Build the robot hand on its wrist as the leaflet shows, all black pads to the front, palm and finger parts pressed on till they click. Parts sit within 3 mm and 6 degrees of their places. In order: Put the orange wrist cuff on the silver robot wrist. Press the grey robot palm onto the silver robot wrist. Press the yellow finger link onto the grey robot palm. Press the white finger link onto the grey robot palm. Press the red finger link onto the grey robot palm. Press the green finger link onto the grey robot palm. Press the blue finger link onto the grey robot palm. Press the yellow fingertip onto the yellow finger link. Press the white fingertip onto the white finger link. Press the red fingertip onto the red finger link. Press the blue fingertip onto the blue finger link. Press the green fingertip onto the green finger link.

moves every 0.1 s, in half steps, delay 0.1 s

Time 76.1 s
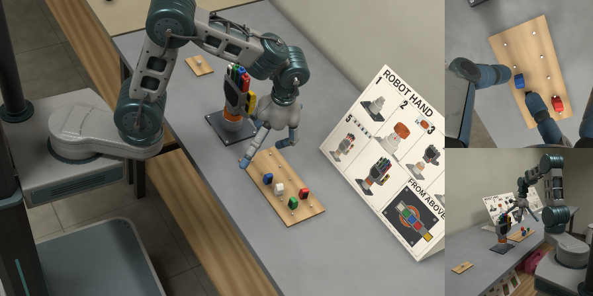C547 R556763505499599511576508435031t500475658i624500638m500525657r376500638e490670497

R530548437488582502500
R530546438488580502500
R525544453490570503500
R518540465493554504500
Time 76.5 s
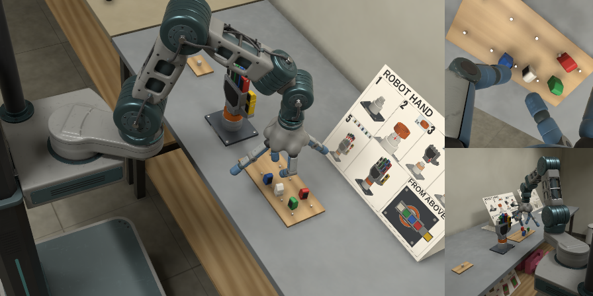C547 R563774491500600502522502403031t500475658i624500638m500525657r376500638e500673496

R508526482494532501500
R503510494497512499500
hold
hold
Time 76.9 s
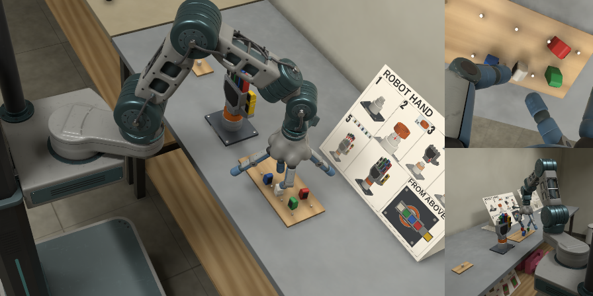C547 R564777489500600500508500400031t500475658i624500638m500525657r376500638e503674496

hold
R500518500500494500500
R500536500500490500500
R501546497
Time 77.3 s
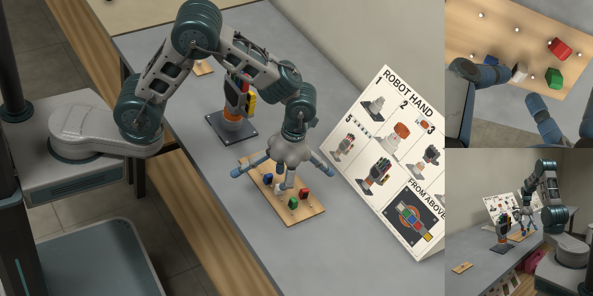C547 R564781489500600500512500401031t500475658i624500638m500525657r376500638e505675496

R501544497
R499538498
R497528499
R497514499
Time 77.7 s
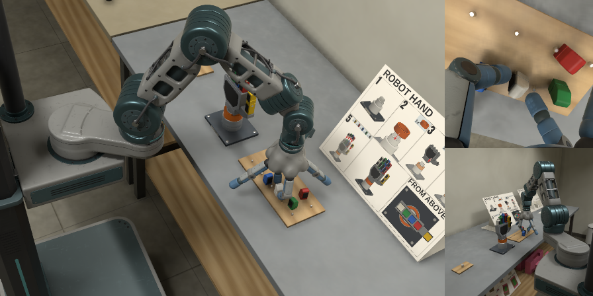C547 R564789488500600500513500401031t500475658i624500638m500525657r376500638e509678495

hold
R500502500
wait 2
Rt500512500m500490501
Rt500508497i499500501m500490496r501500501
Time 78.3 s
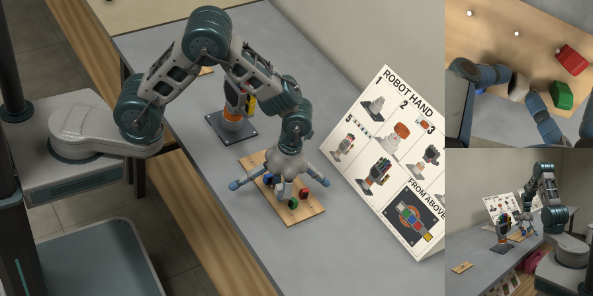C547 R564789488500600500512500401026t500477658i624500638m500523657r376500638e509678495

R501502502t500519490i496500504m500473485r504500504
R503500501t500527482i493500506m500460471r507500506
Rt500530481i493500506m500459469r507500506
R500494500t500528482i493500505r507500505
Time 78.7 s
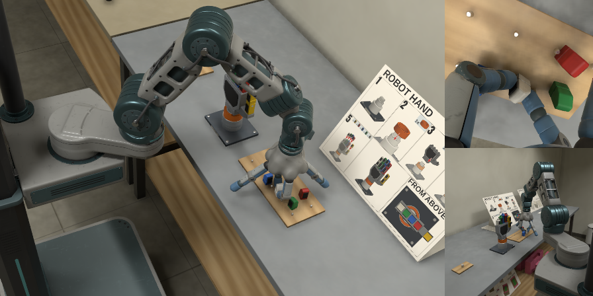C547 R564789488500600500513500401014t500484655i619500643m500517656r382500643e509678495

R498474505500498500500i493500505m500459468r507500505
R495450512500492500500i493500505r507500505
R486426528500472500500i493500505r507500505
R474410545498448501500i493500505r507500505
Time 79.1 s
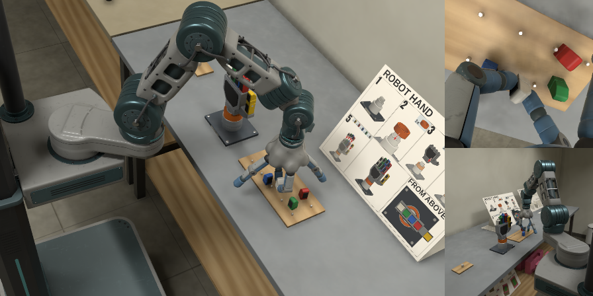C547 R563780491500600500521500402014t500484655i610500649m500517656r390500649e503674497

R466402564498434501500i493500504r507500504
R459404576500430500500
R459410583500428500500
R459414585498428501500i496500502m500459467r504500502
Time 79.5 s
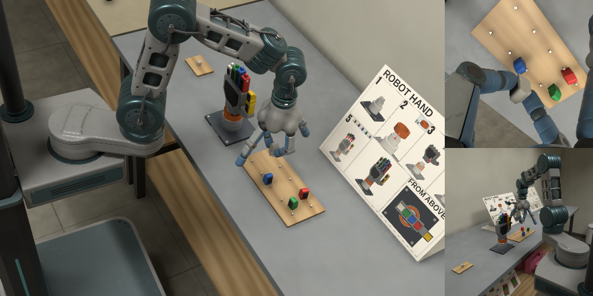C547 R556762503502600499560499420014t500484655i604500653m500517656r396500653e491670501

R460414587498428501500i495500502r505500502e450492509
R463414588498428501500
R460416587500430500500i496500502r504500502
R456418592503430496500
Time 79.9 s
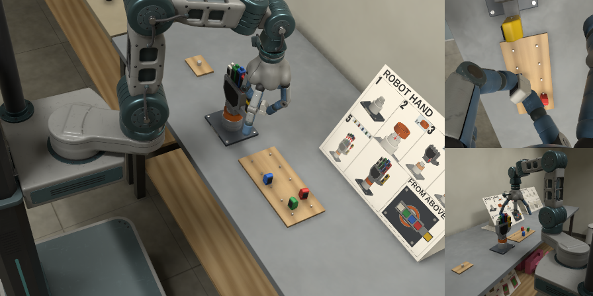C547 R548744521503600499592497461014t500484655i599500655m500517656r401500655e478667503

R450424597503428494500
R445432597502428492500
R443446605501430493500
R445468609500434496500
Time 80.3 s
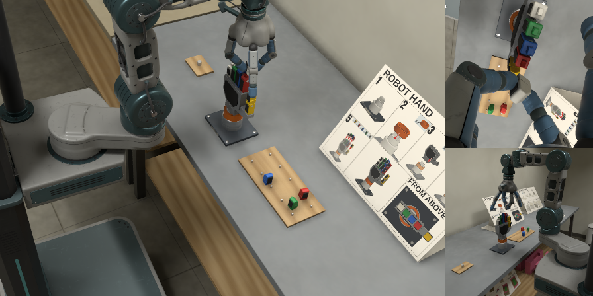C547 R537729541508600503599491511014t500484655i597500656m500517656r403500656e469668504

R457510589497450504500
R475548559492472511500
R491560530494488510500
R498550513
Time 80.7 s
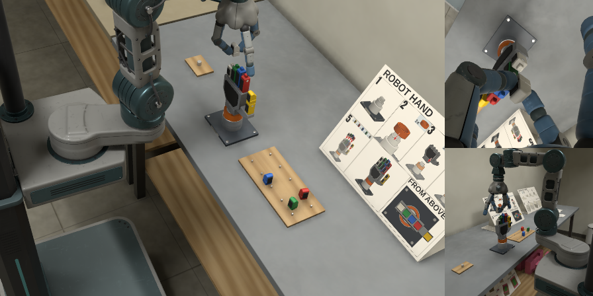C547 R529733557504600502591496541014t500484655i597500656m500517656r403500656e470668509

R499528498
hold
hold
Rt500526483m500458466
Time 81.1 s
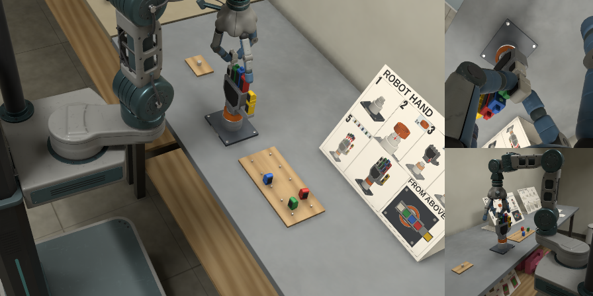C547 R529738558503600502591496542014t500484655i597500656m500517656r403500656e472667510

hold
R501500497
R500502496
R499506494
R500508496
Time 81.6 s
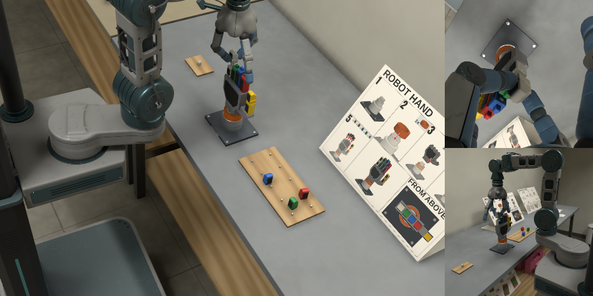C547 R529738557503600502591496542014t500484655i597500656m500517656r403500656e472667510

R501512497
R499514498501502497500
R498516496
R498518496
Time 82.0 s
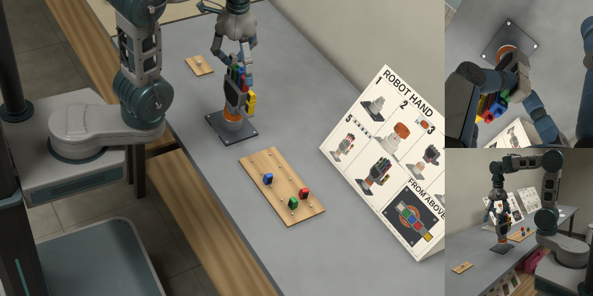C547 R529740557505600502591495541014t500484655i597500656m500517656r403500656e471667509

R501518497
hold
hold
hold
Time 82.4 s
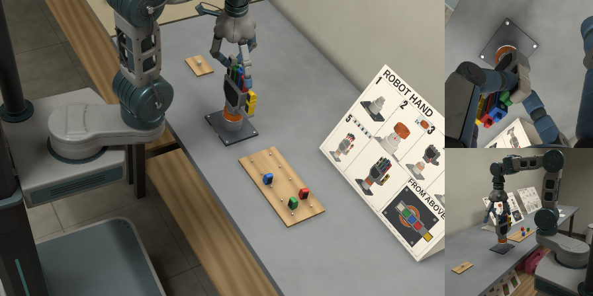C547 R529741557505600503591495541014t500484655i597500656m500517656r403500656e471667509

R499506498t500514493m500476486
R498502496t500501500m500501500
R500500496t500498500m500502500
R502494495t500496500m500503500
R510470488500500500500
R521446475500498500500m500501499
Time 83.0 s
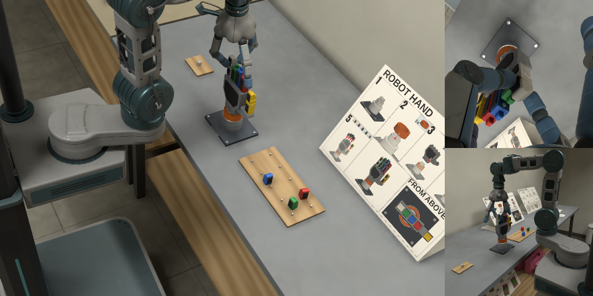C547 R530739556505600502591495541021t500480656i597500656m500521657r403500656e471668509

R540450444500492500500t500498500i508500496m500502500r492500496
R560472413500484500500t500497501i515500491m500503501r485500491
R574502397499462503500t500496501i515500491r485500491
R578526395499440503500t500497501i514500490m500502501r486500490
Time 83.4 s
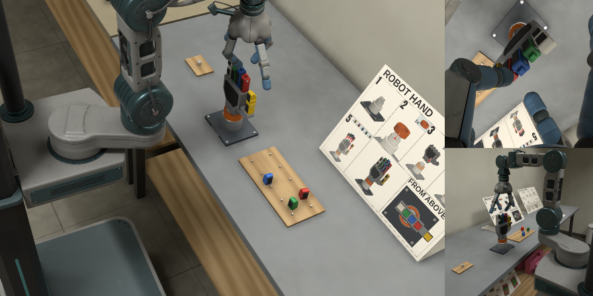C547 R539732543504600503587495549026t500478656i607500651m500523657r393500651e472667506

R577542398498428501500t500498501i512500492r488500491
R576548396497428499500i509500493m500501500r491500493
R574552397497428499500i507500494m500501500
R576558400497426499500r496500497
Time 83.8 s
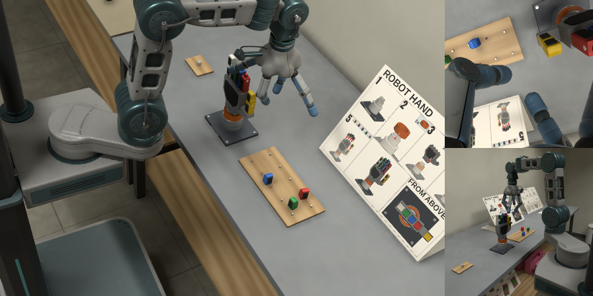C547 R557742518500600503545497589030t500475657i622500640m500524657r379500641e488669499

R575562408497426499500r497500497
R575566415495428498500
R569574418496430497500i501500499r499500499
R561582420496436497500
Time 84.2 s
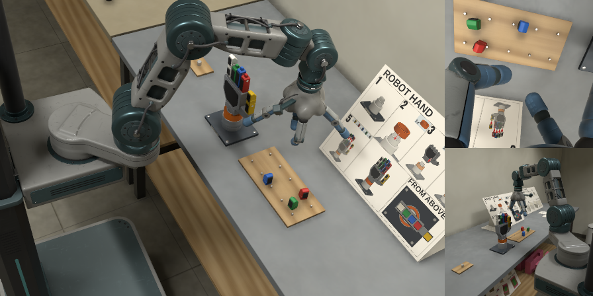C547 R571754502499600501500499600030t500475657i623500639m500525657r377500638e500673494

R549584431498460496500
R539580450498484496500
R523570472
R510558485
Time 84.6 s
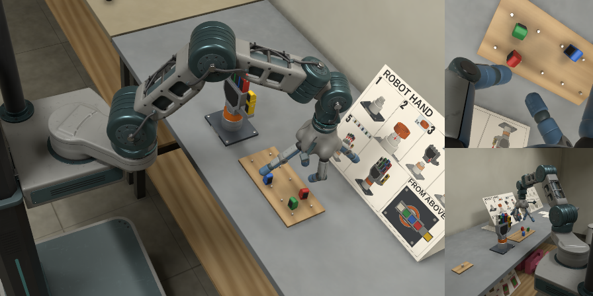C547 R581771488499600501474499597030t500475657i624500638m500525657r376500638e512682488

R503534496
R501512502
hold
hold
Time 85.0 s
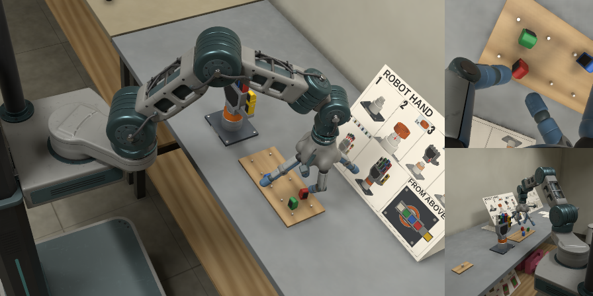C547 R581777487500600500475500597030t500475657i624500638m500525657r376500638e515684487

hold
R497518499
R495534496
R495544496
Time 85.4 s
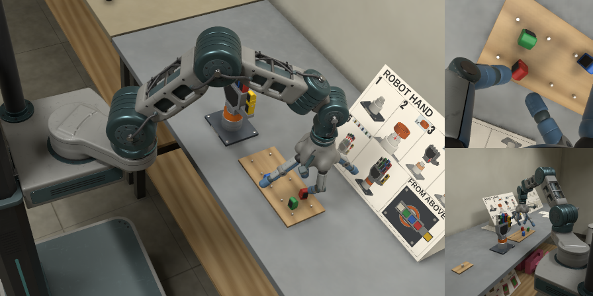C547 R581781487500600500475500597030t500475657i624500638m500525657r376500638e516685487

R498542496
R499536498
R497528499
R497514499
